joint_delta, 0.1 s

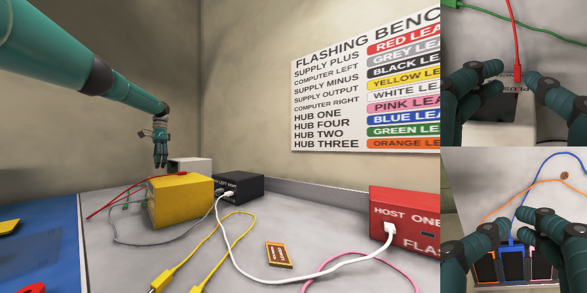R joints 97 121 -53 119 119 -99 -51, 339 -420 233, 0 0 -100, 18 98 0, 4, tips 0 -11 146, 12 10 147, -12 10 147. L joints 111 84 -103 40 -62 94 51, 509 608 112, -10 -9 -99, 28 95 -12, 19, tips 0 19 145, 12 -17 146, -12 -17 146. Torso joints 405. Base. Head 36 0. Camera 172 53 186, 81 59 0, 59 -81 0

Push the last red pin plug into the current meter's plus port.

R500501500501501500500501t500500500i500500500m500500500 L516529499559487485526501t500500500i500499500m500500500 B500500500 E500500
